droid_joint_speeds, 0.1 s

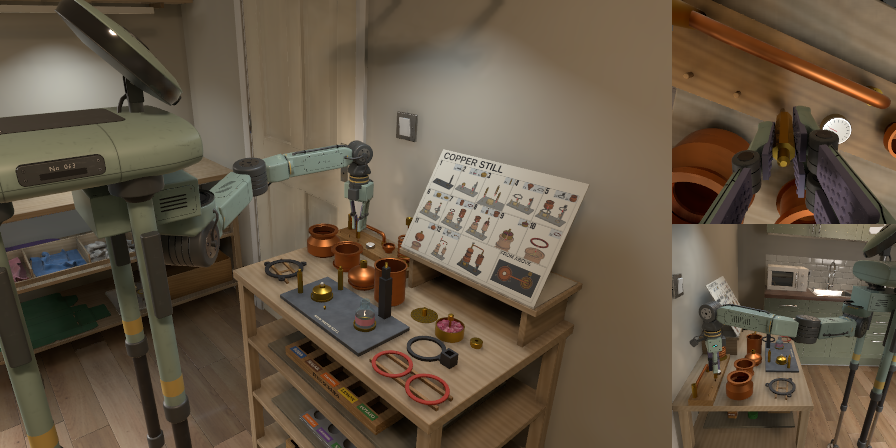R joints -44 98 90 60 -96 -94 142, 860 159 92, 0 0 -100, 38 -93 0, 14. Torso joints 620. Base. Camera -121 -1011 715, 56 74 -38, 80 -61 0

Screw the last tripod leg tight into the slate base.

[-0.13, 0.10, -0.13, 0.35, -0.07, -0.12, -0.41, 0.94, -0.001, 0.000, 0.000, 0.00]
